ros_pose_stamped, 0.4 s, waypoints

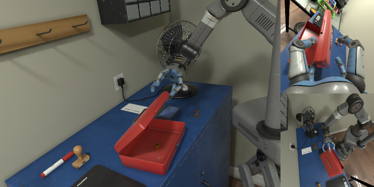R 223 387 195, -56 70 -45, 79 62 -2, 73, tips 0 -43 123, 43 0 123, 0 43 123, -44 0 123. Camera -507 555 523, 91 -10 -40, -17 -98 -13
pose: {position: {x: 0.2229, y: 0.3866, z: 0.1949}, orientation: {x: -0.377, y: -0.764, z: -0.223, w: 0.474}}
gripper: {position: 0.0730}
thumb: {thumb_x: 0.0000, thumb_y: -0.0430, thumb_z: 0.1231}
index: {index_x: 0.0431, index_y: 0.0000, index_z: 0.1233}
middle: {middle_x: 0.0000, middle_y: 0.0434, middle_z: 0.1234}
ring: {ring_x: -0.0440, ring_y: 0.0000, ring_z: 0.1233}

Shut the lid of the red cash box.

pose: {position: {x: 0.1988, y: 0.3564, z: 0.1500}, orientation: {x: -0.273, y: -0.837, z: -0.266, w: 0.393}}
gripper: {position: 0.0719}
thumb: {thumb_x: 0.0000, thumb_y: -0.0427, thumb_z: 0.1231}
index: {index_x: 0.0423, index_y: 0.0000, index_z: 0.1231}
middle: {middle_x: 0.0000, middle_y: 0.0438, middle_z: 0.1232}
ring: {ring_x: -0.0425, ring_y: 0.0000, ring_z: 0.1233}
